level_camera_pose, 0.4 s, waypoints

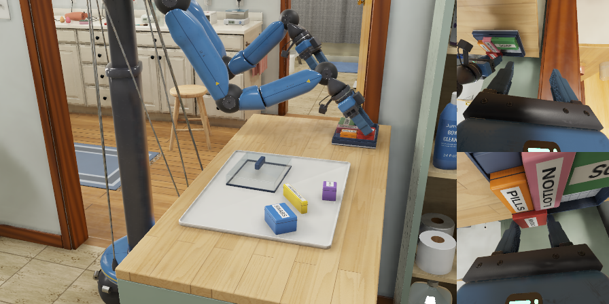R 442 551 1483, 62 76 -21, 33 -1 95, 52. L 339 424 1756, 54 77 -35, 55 0 84, 70. Base. Camera 611, -1 39 92, 100 2 0
R610638621562576479533499595052 L585606689554577465555500584070 B500500500

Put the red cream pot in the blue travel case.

R610641620561576479533500595035 L585606689553577465554501584070 B500501500
